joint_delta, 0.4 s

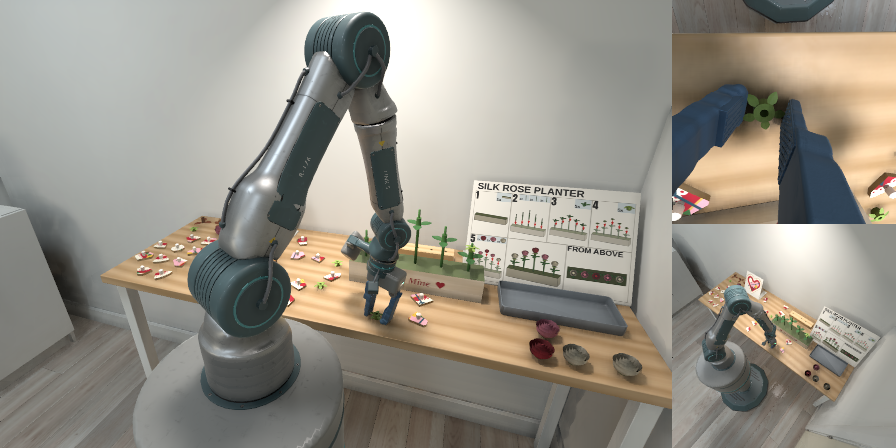R joints 32 30 136 31 19 -42, 356 -157 15, 6 16 -99, 35 92 17, 34. Torso joints 156. Base. Camera -380 -281 600, 87 25 -41, 27 -96 -2

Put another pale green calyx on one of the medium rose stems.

R499449492423558548467 B500500500
